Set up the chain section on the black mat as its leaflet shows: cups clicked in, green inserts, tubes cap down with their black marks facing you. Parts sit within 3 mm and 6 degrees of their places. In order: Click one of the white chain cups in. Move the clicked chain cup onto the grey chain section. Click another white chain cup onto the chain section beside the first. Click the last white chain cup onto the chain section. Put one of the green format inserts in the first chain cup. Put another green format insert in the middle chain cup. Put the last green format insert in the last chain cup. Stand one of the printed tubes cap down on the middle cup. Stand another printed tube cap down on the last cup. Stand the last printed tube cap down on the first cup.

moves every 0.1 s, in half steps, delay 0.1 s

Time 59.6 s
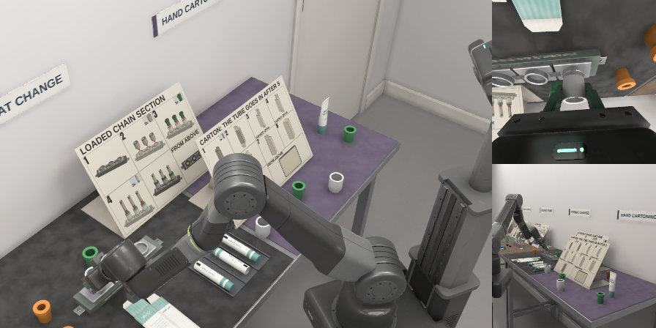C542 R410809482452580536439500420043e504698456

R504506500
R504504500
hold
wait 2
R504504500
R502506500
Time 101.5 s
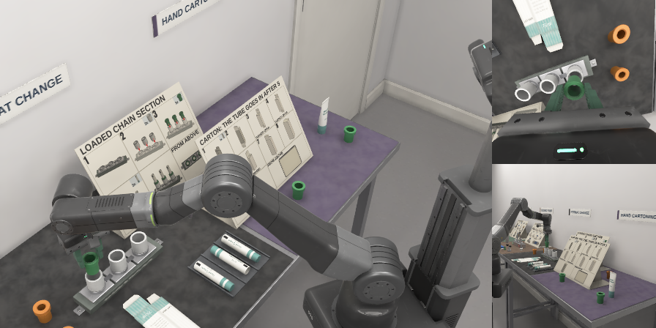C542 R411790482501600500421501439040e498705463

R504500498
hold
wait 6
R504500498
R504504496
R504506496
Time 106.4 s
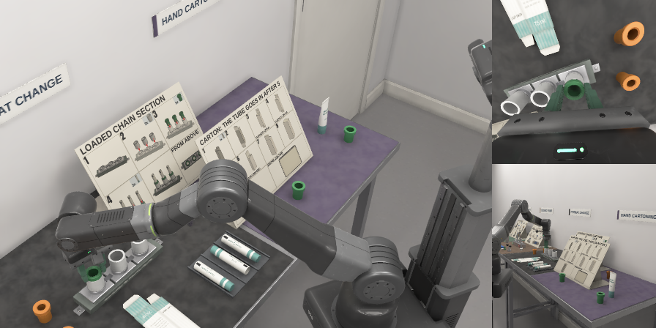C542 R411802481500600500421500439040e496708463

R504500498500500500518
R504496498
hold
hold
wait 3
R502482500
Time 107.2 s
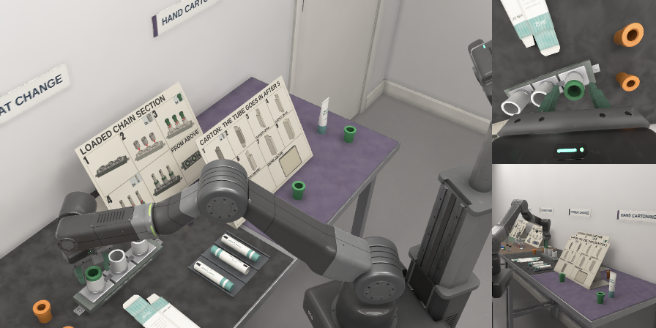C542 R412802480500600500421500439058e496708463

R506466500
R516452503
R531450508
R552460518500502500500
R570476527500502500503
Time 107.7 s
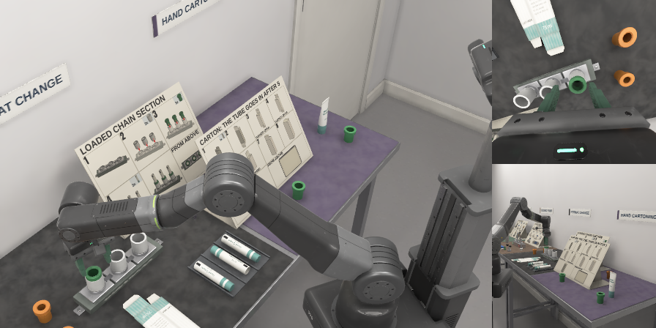C542 R414795481500600500421500439058e500702463

R587488535500502500500
R595496539500502500504
R599498538500504500500
R597498537
R595498537500502500500
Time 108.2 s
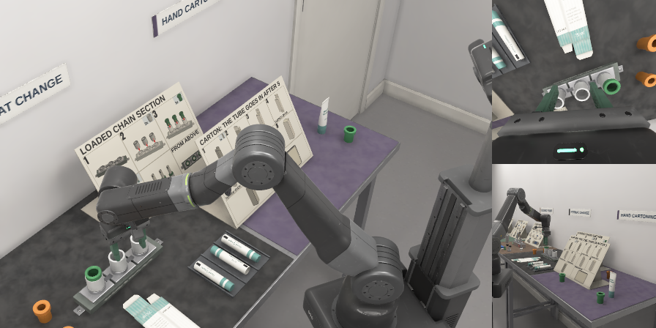C542 R437791491500600500419500441062e515687467

R595500537500502498500
R597498539500504498500
R599496536502504500504
R599496536
R599498536500502500500
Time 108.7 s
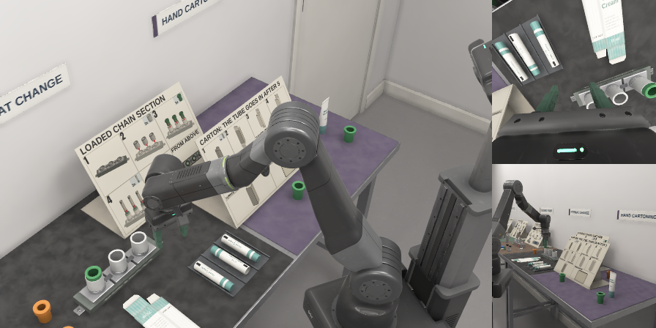C542 R463791501500600500418500443062e531677471

R599500538500502498500
R599500538500504498500
R597500537
R595498539
R590498545502502500500
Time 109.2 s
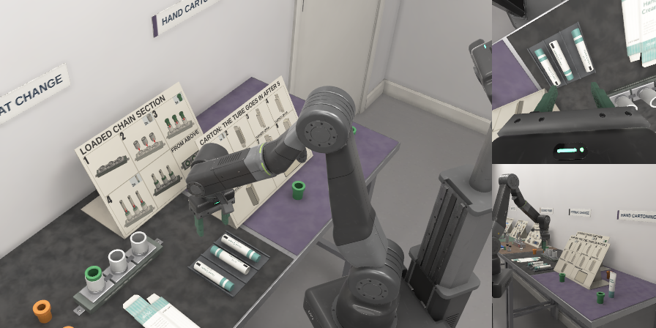C542 R489791512500600500417500445066e547670474

R584500552502504500503
R579502562500504498500
R574504572500504498500
R570504577
R568502577502504500500
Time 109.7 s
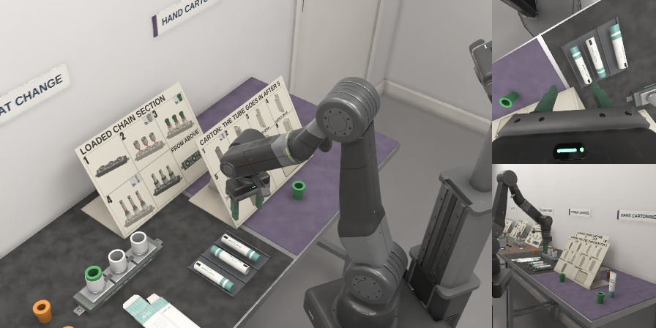C542 R511791527500600499415499447069e556668479

R566502577502504500500
R566502577502504498500
R566502579502504498500
R567500581502504500500
R566502579500504500500
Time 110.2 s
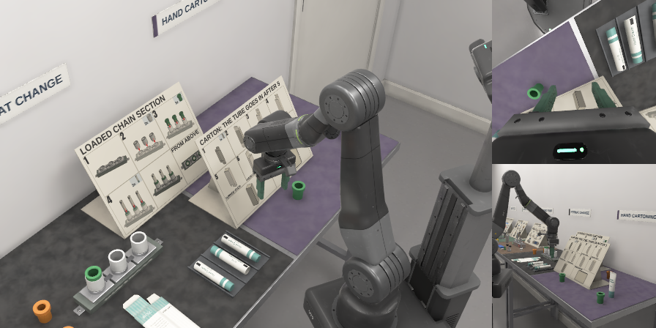C542 R528792546500600500413500450069e560669489

R564502575500504498500
R560508570502504498500
R553516564
R542528551
R531534538
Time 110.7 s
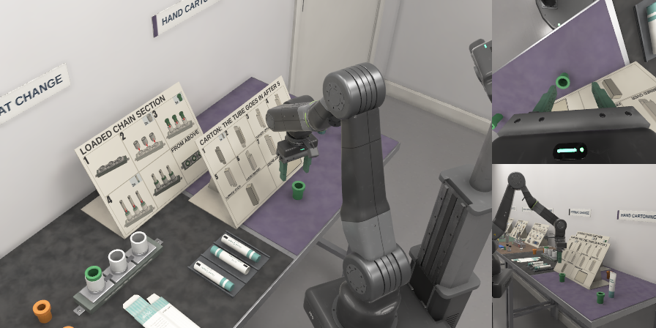C542 R546794568500600500412500453069e563673502

R518528523
R509518511
hold
hold
hold
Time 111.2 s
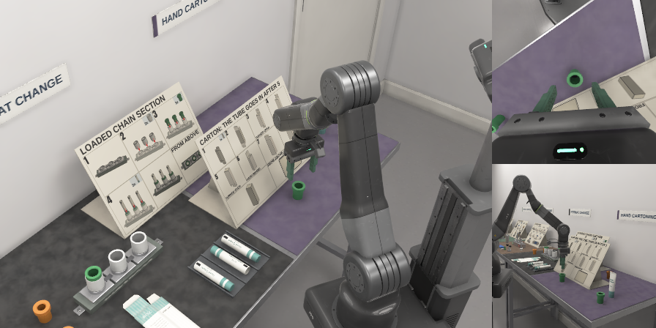C542 R551801574500600500412500453069e562676510

hold
hold
R498500496
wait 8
R498508498
R498518498
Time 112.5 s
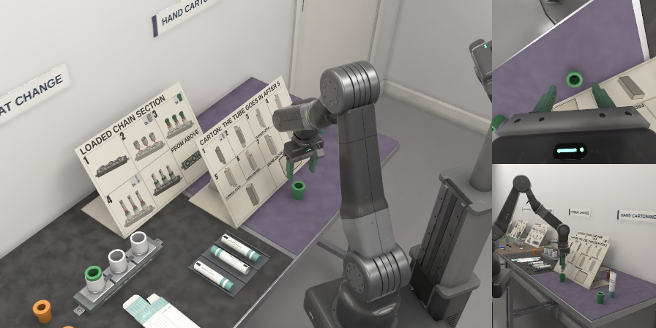C542 R551801574500600500412500453069e562676509

R500530496
R500538496
R498542498
R498540498
R500530498
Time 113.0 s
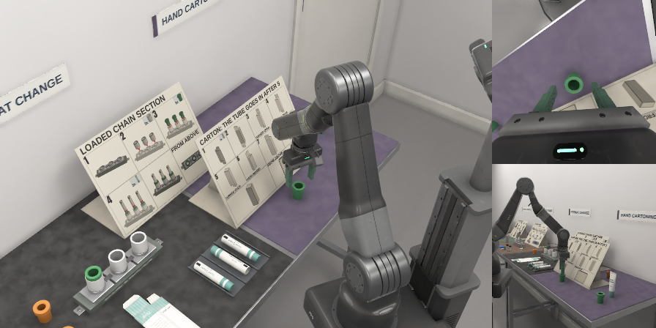C542 R550808574500600500412500453069e559680515

R500518498
hold
hold
hold
R500498498500502500460
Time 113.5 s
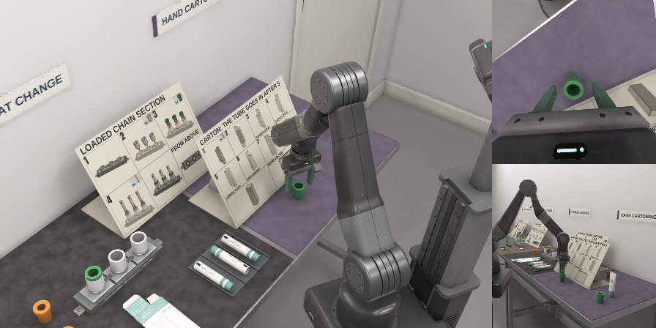C542 R550814574500600500412500453069e558682517

R500500498500502500460
R500500498500500500460
hold
R500498498500500500460
R500498498500500500460
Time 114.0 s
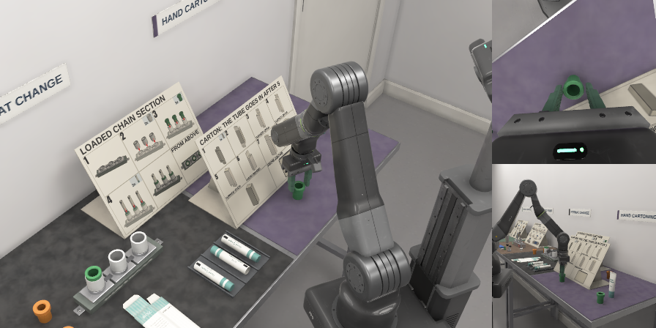C542 R550814574500600500411500454041e558682518

R500498498500500500490
R500498498500500500490
R500498498500500500490
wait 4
R502480496
R501456492
R499428486
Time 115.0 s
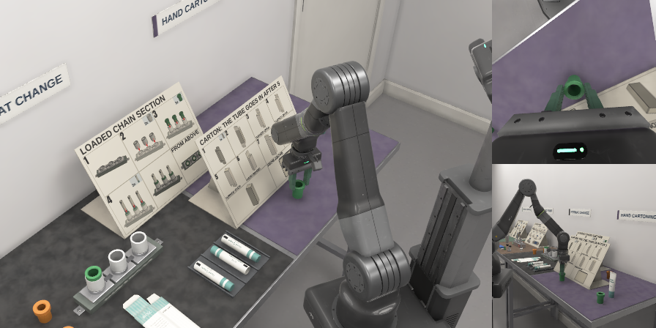C542 R550811574500600500411500454040e559681517

R492412479
R482418469
R471436462500498500500
R454458451500496500500
R441474438500496500500
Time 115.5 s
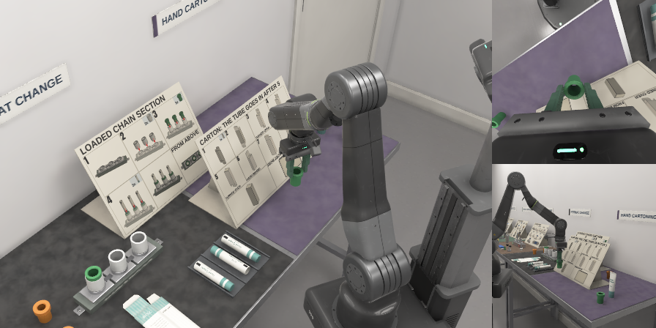C542 R546792566500600500412500453040e563672501

R434486431
R432492427500496500500
R430492429
R428490429498496502500
R428492427498496502500
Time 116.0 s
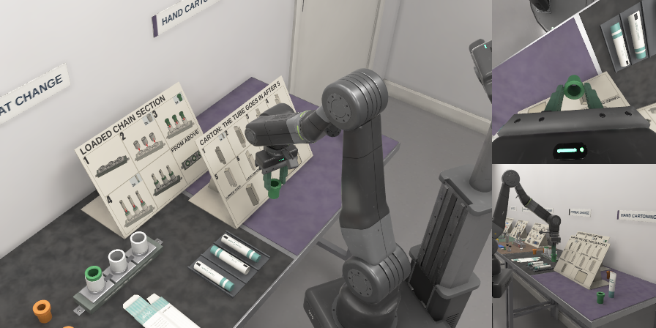C542 R527788548501600501413501450040e561668488

R430492427500496502500
R428492427500496500500
R428492429498496500500
R426494430498496502500
R426494430500496502500
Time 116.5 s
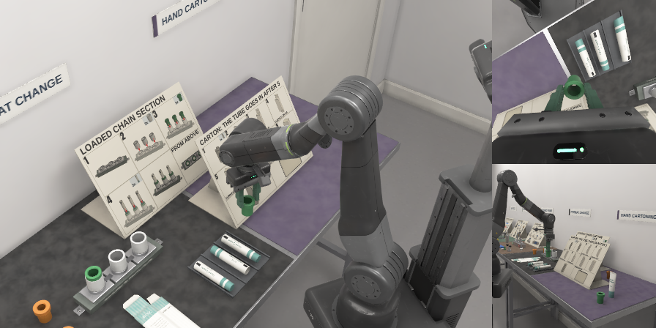C542 R510787531501600500415501447040e557667479

R427494434500496500500
R423494440498496500500
R416494452
R409496463500498502500
R405498467500496502500
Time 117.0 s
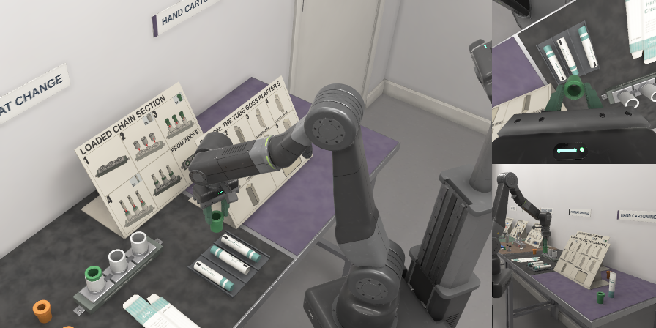C542 R487785514501600500417501444040e549669474

R403498469
R403500471
R403502471500496502500
R405502471
R406500473
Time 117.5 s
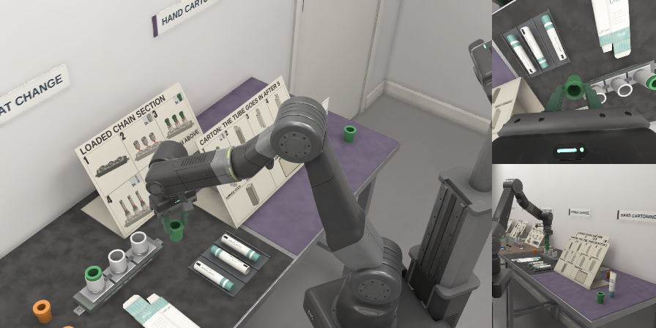C542 R460785506500600500419501441040e533676473

R408498473500498500500
R409498471500496500500
R412500473
R416502477498498502500
R428512482
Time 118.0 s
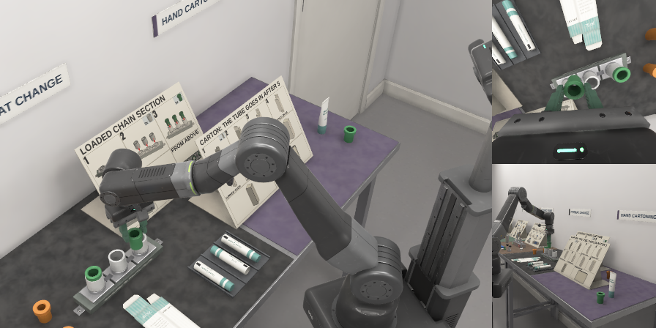C542 R435786499501600500420501440040e516687471

R445520486500498502500
R465518491
R484510495
R496504498
hold
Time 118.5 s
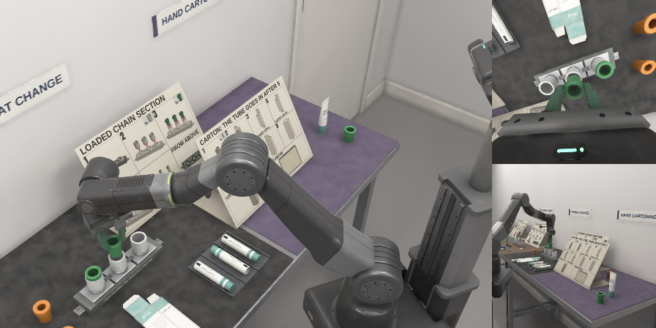C542 R423790496500600500421500439040e506696470

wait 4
R506496500
hold
hold
R504498500
hold
hold
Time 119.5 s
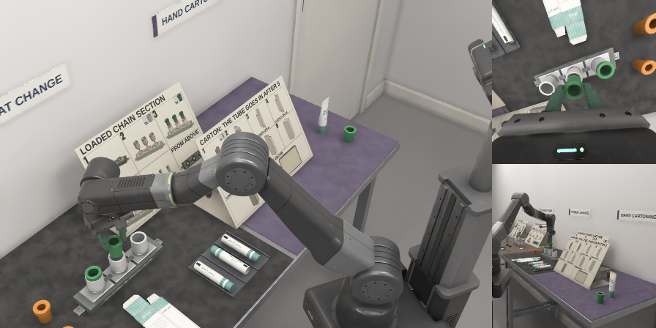C542 R424790496500600500421500439040e506696470

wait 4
R502502500
R502504500
R502508500
R500510500
R500512502
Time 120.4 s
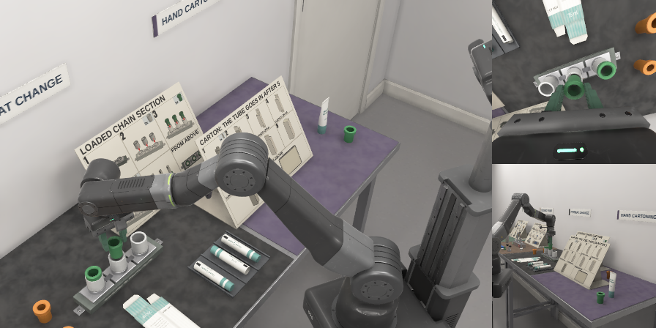C542 R424792497500600500421500439040e505697471

R502510502
R504510500
R504510498
R504508498
hold
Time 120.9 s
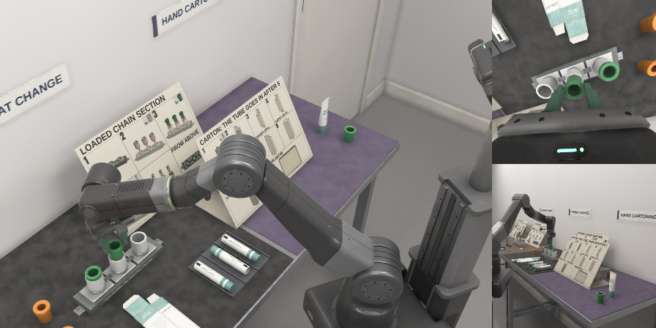C542 R423795497500600500421500439040e504698471

hold
hold
R502504498
R502510498
R502514498
R502516500
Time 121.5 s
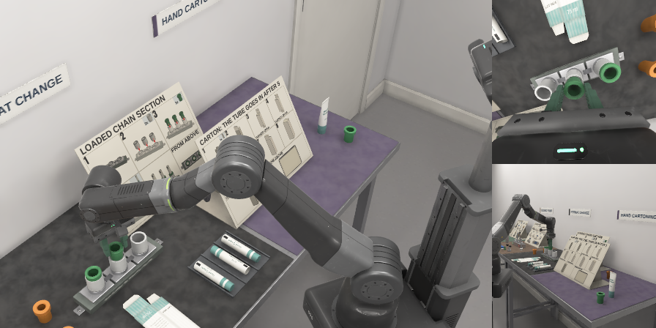C542 R423797497500600500421500439040e504699471

R502518500
R502518500
R502514500
R504510500
R504508500
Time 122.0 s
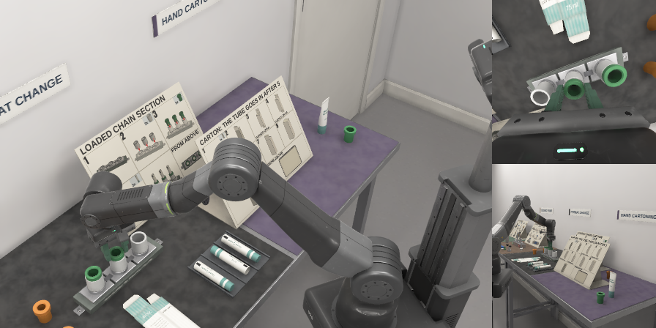C542 R423802497500600500421500439040e502701471

R504510498
R502510500
R502512500
hold
hold
R502506500
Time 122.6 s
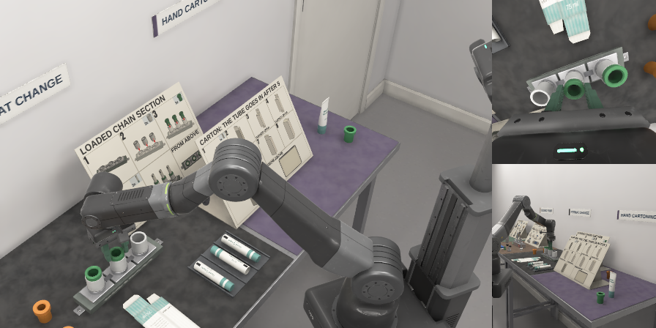C542 R423802497500600500421500439040e502701471

R504500498500500500518
R504498498
hold
hold
hold
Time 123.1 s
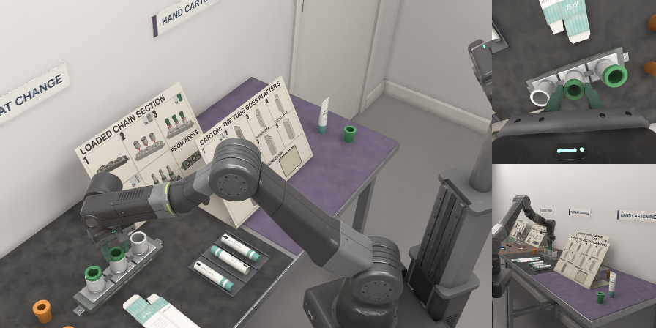C542 R423802497500600500421500439042e502701471

R502498500
hold
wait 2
R504480500
R510462501
R523450506
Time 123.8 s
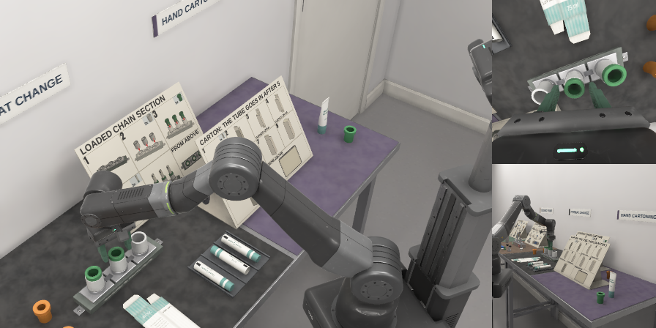C542 R424800497500600500421500439058e502700471

R539448511500498500503
R564462519
R584478525
R599490530
R607494534
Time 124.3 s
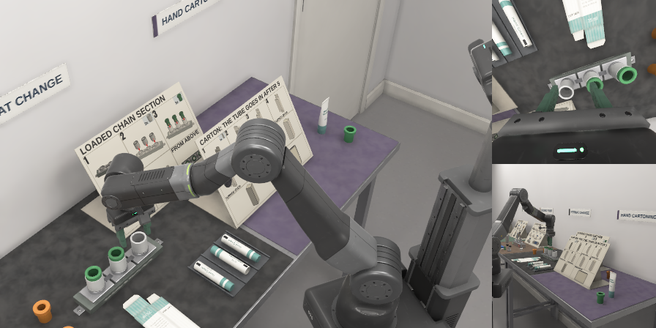C542 R439791502500600500421500438061e514689472

R607496534500498500500
R607498534500498500503
R607498534
R607496532500498498500
R607496532
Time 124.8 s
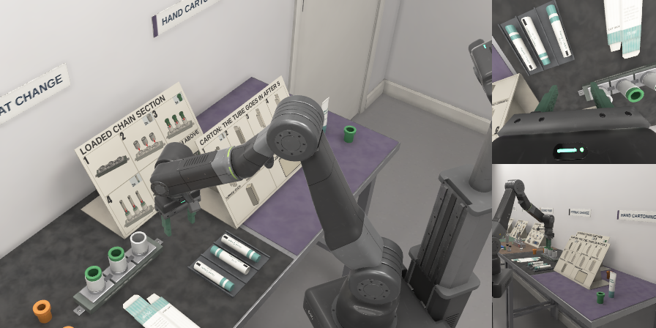C542 R467790512499600500422499437064e531677476

R605498534502498498503
R605500534
R605498536
R600498544500500500500
R595500555500498500500
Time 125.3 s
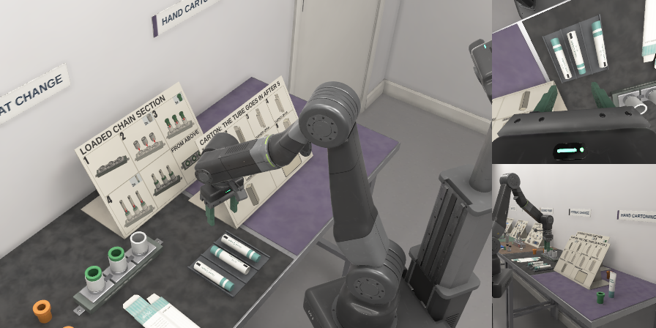C542 R495790522500600500423500436067e548670478

R585502566
R576502574
R573504583500498498500
R571504585
R571502585
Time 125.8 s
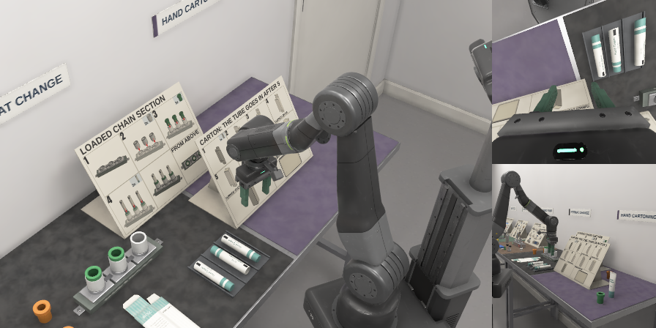C542 R517791541500600499424499435067e556669485

R569500585502498500500
R569500585
R569502585502498498500
R569502585502498498500
R569502583
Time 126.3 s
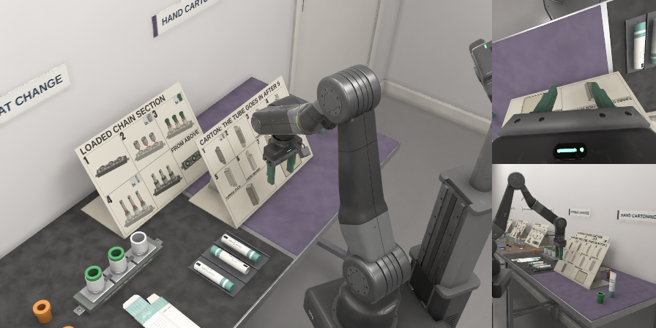C542 R534792562500600499425499434067e559672497

R567502583502498500500
R565502583
R567504583
R569504583502498498500
R571506583
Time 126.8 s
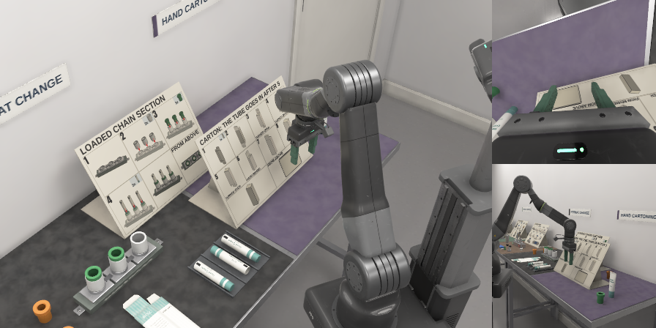C542 R554793587500600500426499433067e564677512

R571504583500498500500
R571502581500498500500
R573500581
R573500583502498500500
R573500585
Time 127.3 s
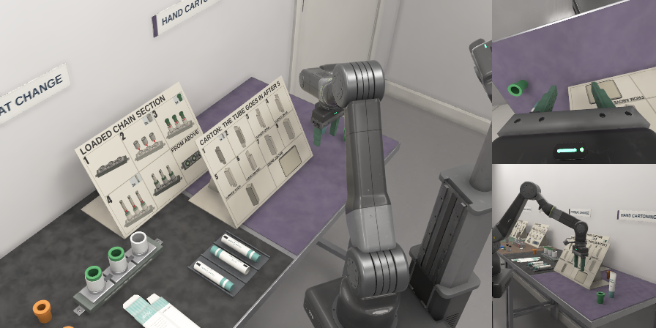C542 R574794610500600499427499431067e571687528

R571500583502498498500
R569500581502498498500
R566504579
R564508577500498500500
R553520568
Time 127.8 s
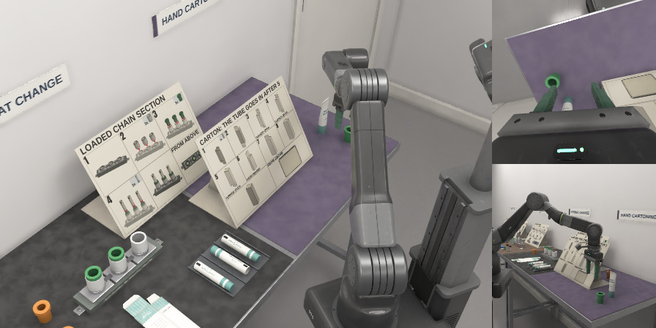C542 R593795633500600500428500430067e579702545

R540530553
R523526532
R511516515
hold
R500500498
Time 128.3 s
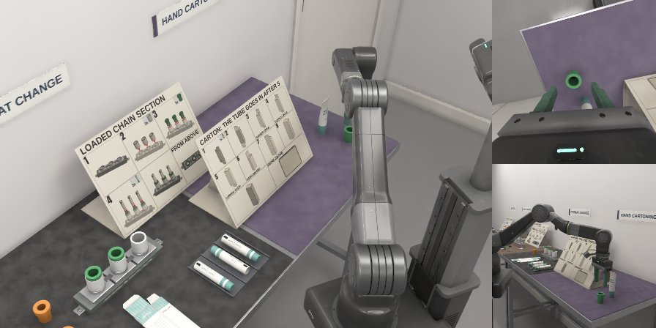C542 R601801644500600499429499430067e584717555

hold
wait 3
R496498494
R494498494
R496498496
hold
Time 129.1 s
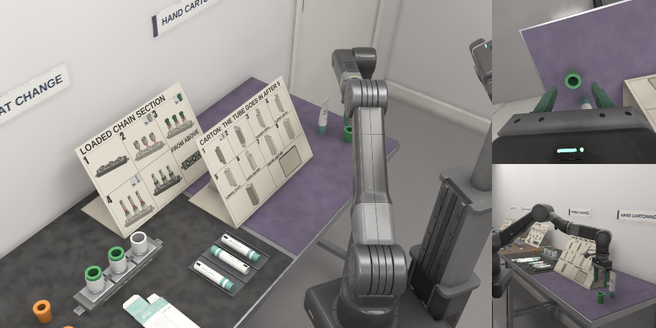C542 R600801643500600500429500430067e584717555

hold
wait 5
R498500498
R498508498
R498518498
R498530498
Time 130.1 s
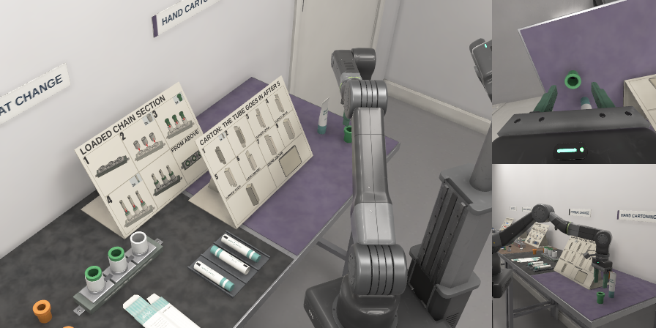C542 R600802643500600500429500430067e584717555

R498538500
R498542502
R500538502
R500528498
R500516496
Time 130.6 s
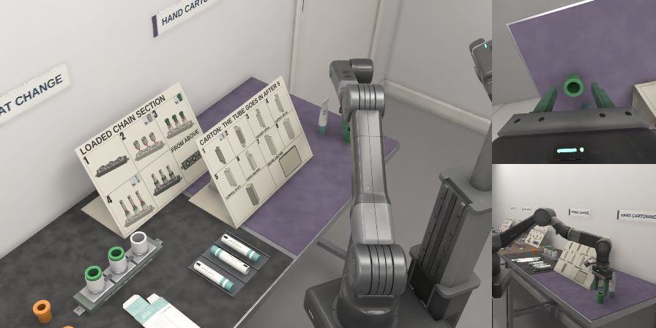C542 R600812644500600499429500430067e584722558

R498504498
hold
hold
hold
R500498496502500500460
R500498496502500500460
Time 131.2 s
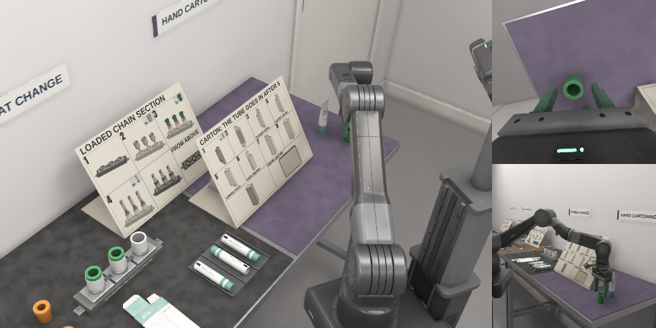C542 R600814644500600500429500430067e584723558

R500498496500500500460
R498498498
hold
R498498498500500500460
R500498498500500500490
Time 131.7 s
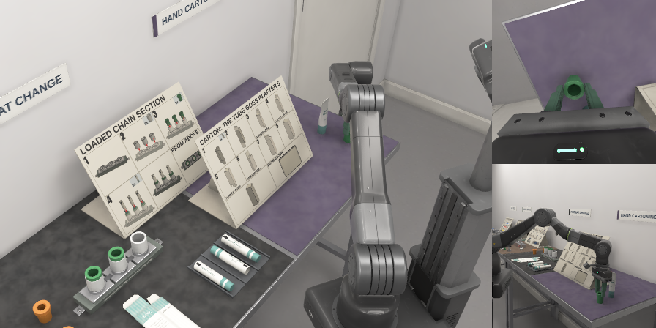C542 R600814644500600500429500430041e584723558

R500498496500500500490
R500498496500500500490
hold
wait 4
R499476492
R497450484
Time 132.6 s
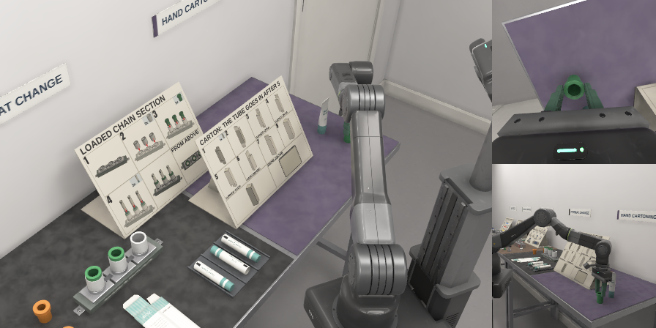C542 R600814644500600500429500430041e584723558

R490428471
R481422459
R464436449
R449460438
R436478427500502500500
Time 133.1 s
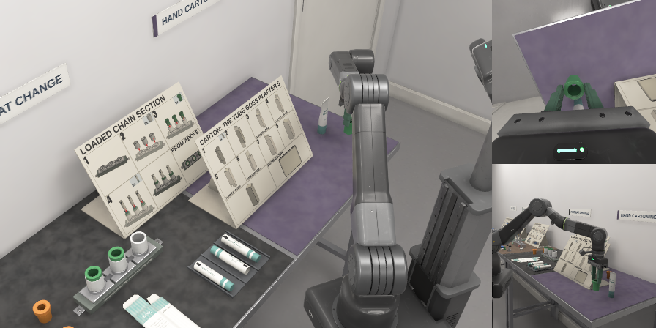C542 R596798636500600500429500430041e582708549

R431486419
R427488415500502500500
R427488413
R427490411
R427492411498502500500
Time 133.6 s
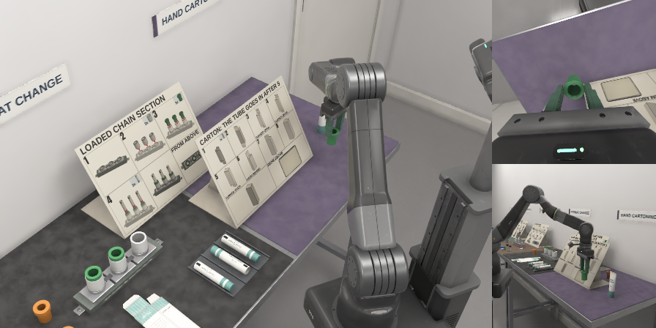C542 R578794615500600501428501431041e573690533

R429490415
R431488415500502500500
R431488415500502500500
R429488415
R427490417
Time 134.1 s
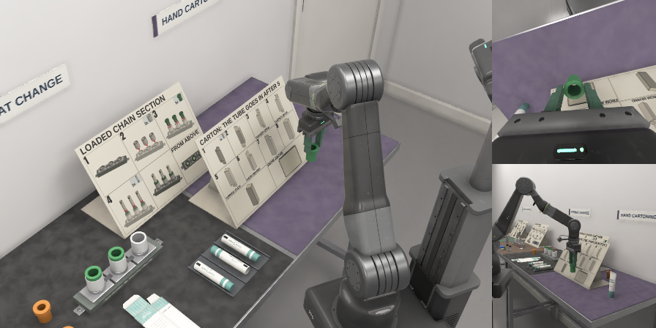C542 R559792592500600501426501432041e566679516

R427490417498502500500
R429492417
R431494415500502502500
R429494415500502502500
R425494416
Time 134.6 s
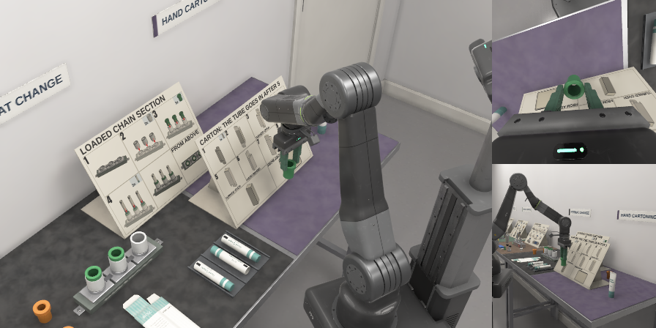C542 R541790573501600500426501433041e561673501

R425496414498502500500
R425496414
R427492417500502502500
R431490417
R431490417
